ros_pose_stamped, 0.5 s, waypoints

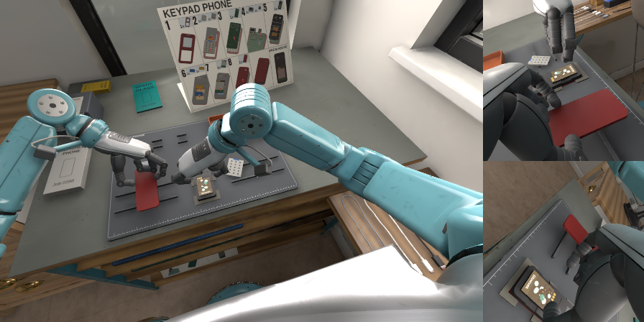R 402 -1 65, 18 0 -98, 0 100 0, 34, tips 16 13 110, 15 80 111, 6 44 74. L 437 133 50, -43 -1 -90, -1 100 -1, 27, tips 17 -19 107, 17 -76 108, 6 -45 64. Base. Camera 143 -20 479, 56 -16 -81, -28 -96 0
right_pose: {position: {x: 0.4018, y: -0.0005, z: 0.0651}, orientation: {x: -0.002, y: 0.996, z: 0.001, w: 0.089}}
right_gripper: {position: 0.0338}
right_thumb: {thumb_x: 0.0156, thumb_y: 0.0132, thumb_z: 0.1100}
right_index: {index_x: 0.0154, index_y: 0.0802, index_z: 0.1109}
right_middle: {middle_x: 0.0062, middle_y: 0.0438, middle_z: 0.0739}
left_pose: {position: {x: 0.4371, y: 0.1327, z: 0.0502}, orientation: {x: 0.006, y: -0.975, z: 0.005, w: 0.222}}
left_gripper: {position: 0.0269}
left_thumb: {thumb_x: 0.0173, thumb_y: -0.0185, thumb_z: 0.1073}
left_index: {index_x: 0.0168, index_y: -0.0755, index_z: 0.1077}
left_middle: {middle_x: 0.0062, middle_y: -0.0454, middle_z: 0.0636}
base: {forward: 0.0000, left: 0.0000, turn_left: 0.000}

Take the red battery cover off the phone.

right_pose: {position: {x: 0.4015, y: -0.0009, z: 0.0641}, orientation: {x: -0.001, y: 0.996, z: -0.001, w: 0.091}}
right_gripper: {position: 0.0331}
right_thumb: {thumb_x: 0.0155, thumb_y: 0.0135, thumb_z: 0.1102}
right_index: {index_x: 0.0152, index_y: 0.0799, index_z: 0.1100}
right_middle: {middle_x: 0.0062, middle_y: 0.0438, middle_z: 0.0740}
left_pose: {position: {x: 0.4355, y: 0.1965, z: 0.0185}, orientation: {x: 0.013, y: -0.975, z: 0.004, w: 0.221}}
left_gripper: {position: 0.0115}
left_thumb: {thumb_x: 0.0176, thumb_y: -0.0325, thumb_z: 0.1029}
left_index: {index_x: 0.0187, index_y: -0.0617, index_z: 0.1026}
left_middle: {middle_x: 0.0063, middle_y: -0.0454, middle_z: 0.0635}
